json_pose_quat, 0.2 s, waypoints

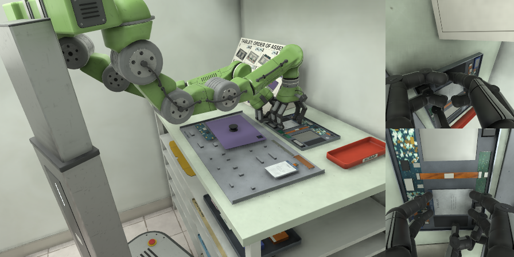R 616 -341 22, 0 0 -100, -91 41 0, 63, tips 18 -37 147, 18 42 147, -18 42 147, -18 -40 147. L 627 -282 18, 39 -42 -82, 72 -41 56, 0, tips 0 -1 147, 18 -11 108, -18 -11 108, -18 11 108. Base. Camera -306 -848 540, 58 68 -45, 72 -68 -12
{"right": {"position": [0.616, -0.341, 0.022], "rotation": [0.001, 0.541, -0.841, -0.002], "gripper": 0.063, "thumb": [0.018, -0.037, 0.147], "index": [0.018, 0.042, 0.147], "middle": [-0.018, 0.042, 0.147], "ring": [-0.018, -0.040, 0.147]}, "left": {"position": [0.627, -0.282, 0.018], "rotation": [0.291, 0.838, 0.456, 0.075], "gripper": 0.000, "thumb": [0.000, -0.001, 0.147], "index": [0.018, -0.011, 0.108], "middle": [-0.018, -0.011, 0.108], "ring": [-0.018, 0.011, 0.108]}, "base": [0.000, 0.000, 0.000]}

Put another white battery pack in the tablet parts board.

{"right": {"position": [0.617, -0.341, 0.025], "rotation": [0.003, 0.542, -0.841, -0.001], "gripper": 0.048, "thumb": [0.018, -0.012, 0.140], "index": [0.018, 0.002, 0.136], "middle": [-0.018, 0.002, 0.135], "ring": [-0.018, -0.001, 0.136]}, "left": {"position": [0.622, -0.280, -0.003], "rotation": [0.276, 0.842, 0.459, 0.067], "thumb": [0.004, -0.012, 0.142], "index": [0.018, -0.012, 0.108], "ring": [-0.018, 0.011, 0.109]}}
